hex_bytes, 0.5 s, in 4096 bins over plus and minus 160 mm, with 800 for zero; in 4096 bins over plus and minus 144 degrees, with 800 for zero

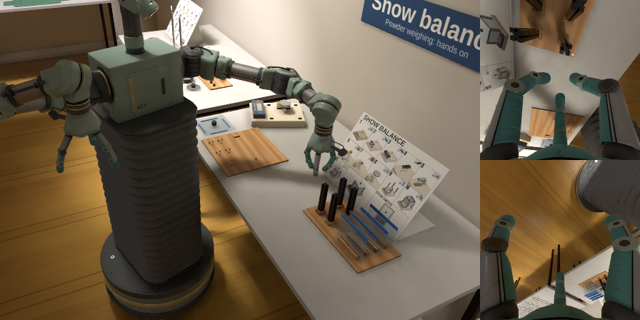R -400 662 942, 0 100 0, 77 0 64, 142, tips 0 -82 147, 71 41 147, -71 41 147. L 292 860 1180, 1 100 0, -34 0 -94, 36, tips 0 26 146, 23 -13 147, -23 -13 146. Base. Camera 1029, 1 58 82, 100 -2 0

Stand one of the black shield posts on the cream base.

80B7FE7FD8008008000008008008008008008008008008007FB8017FA800800800BEE800800800800800800800800800A007AB800
